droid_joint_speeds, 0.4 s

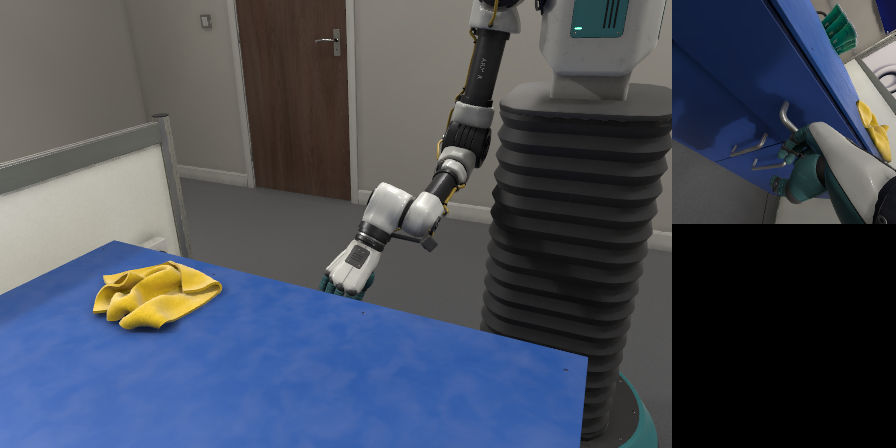R joints 1 9 83 -10 -46 8, 447 -342 39, -1 -25 -97, 100 -8 1, 25, tips 15 27 125, 21 67 125, 4 66 125, -12 67 122, -27 69 109. Torso joints 339. Camera 1156 29 578, -80 -44 -40, -46 88 -4

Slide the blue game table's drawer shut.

[0.02, 0.00, -0.03, 0.00, 0.02, 0.00, 0.73, 0.000, 0.000, 0.000, 0.000, 0.000, 0.000, 0.000, 0.000, 0.000, 0.000, 0.000, 0.000, 0.000, 0.000, 0.000, 0.000]
